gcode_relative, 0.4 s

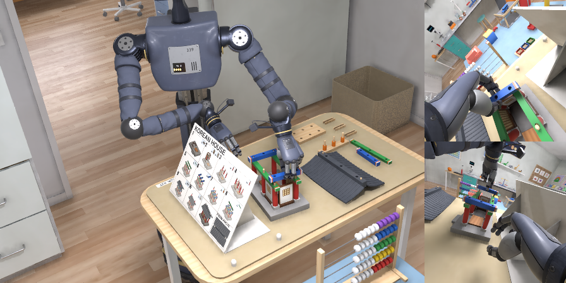R 329 171 120, 26 40 -88, 92 17 35, 31, tips 15 24 124, 24 70 126, 6 70 126, -10 40 66, -21 39 60. L 568 333 176, -8 -4 -100, -95 -31 9, 14, tips 15 -33 124, 24 -62 125, 7 -62 125, -10 -43 56, -22 -42 51. Base. Camera 1990 133 1263, -84 -3 -55, 3 100 -9

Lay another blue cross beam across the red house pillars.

T1 G91 G1 X0.0 Y0.0 Z0.0 A0.0 B0.0 C0.0 S31.7
T2 G91 G1 X-0.2 Y-1.7 Z-0.3 A1.0 B0.4 C1.3 S0.4
